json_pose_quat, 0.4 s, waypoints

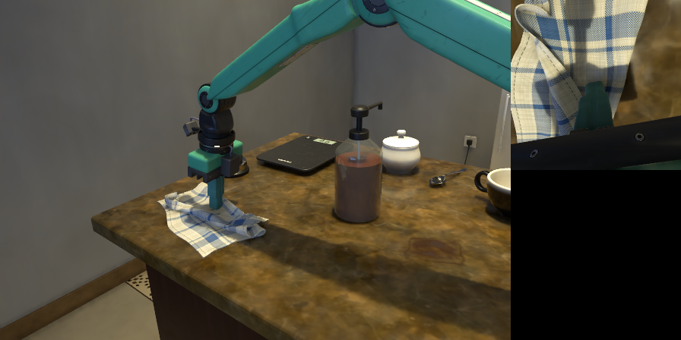R 633 69 1015, 15 2 -99, 14 -99 1, 0. Camera 38 559 1386, 65 -66 -37, -73 -68 -7
{"arm": {"position": [0.633, 0.069, 1.015], "rotation": [0.003, -0.995, -0.072, -0.073], "gripper": 0.000}}

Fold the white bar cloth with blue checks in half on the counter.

{"arm": {"position": [0.602, 0.057, 1.021], "rotation": [0.003, -0.995, -0.071, -0.067]}}
